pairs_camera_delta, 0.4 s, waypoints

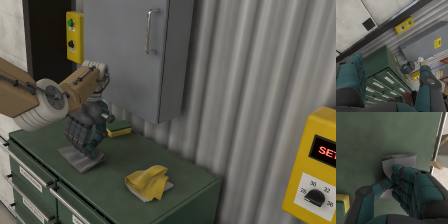R -277 122 1153, -16 93 33, -67 14 -72, 0, tips 0 -11 177, 43 11 182, 14 11 182, -14 11 182, -43 11 182. L -894 -24 1175, 88 -8 47, 33 -59 -73, 156, tips 0 96 180, 43 -93 184, 14 -93 184, -14 -93 184, -43 -93 184. Camera 634, 9 -91 -40

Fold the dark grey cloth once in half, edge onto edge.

R: position x=+10 y=-4 z=+9 rotation rx=+4.5 ry=+2.0 rz=-3.5 grip=+23 thumb thumb_x=+0 thumb_y=-14 thumb_z=+3 index index_x=+0 index_y=+11 index_z=+1 middle middle_x=+0 middle_y=+11 middle_z=+1 ring ring_x=+0 ring_y=+11 ring_z=+1 little little_x=+0 little_y=+11 little_z=+1 | L: position x=+0 y=+0 z=+0 rotation rx=-0.1 ry=+0.0 rz=+0.0 thumb thumb_x=+0 thumb_y=+0 thumb_z=+0 index index_x=+0 index_y=+1 index_z=+0 middle middle_x=+0 middle_y=+1 middle_z=+0 ring ring_x=+0 ring_y=+1 ring_z=+0 little little_x=+0 little_y=+1 little_z=+0
